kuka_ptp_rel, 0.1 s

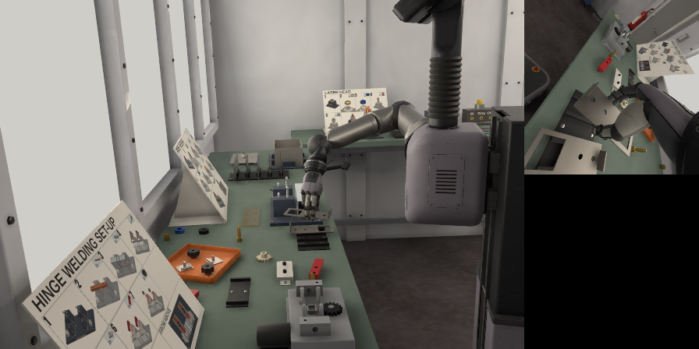R joints 134 77 37 124 -58 -51 -58, 379 -166 941, 5 -1 -100, 8 100 0, 50, tips 12 9 105, 20 71 105, 6 72 105, -9 36 47. Torso joints 772. Base. Camera 131 1129 1403, 28 -93 -25, -96 -28 -5

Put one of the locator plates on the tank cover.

PTP_REL {A1 1.64, A2 1.94, A3 -0.09, A4 0.80, A5 -2.34, A6 -0.38, A7 4.44}
GRIP(34.8)
